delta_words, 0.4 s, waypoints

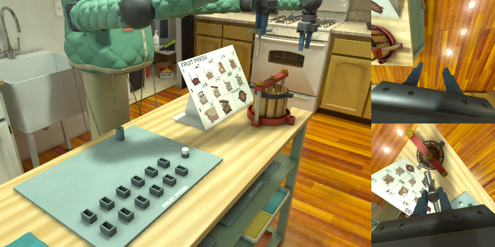R 292 227 1254, -1 100 0, 36 1 -93, 25. L 574 352 1523, 0 100 0, 73 0 68, 50. Base. Camera 615, 0 45 89, 100 0 0

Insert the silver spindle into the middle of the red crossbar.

R right 81 down 42 away 28 ccw 22 close 25 L right 0 tipaway 0 B500500501
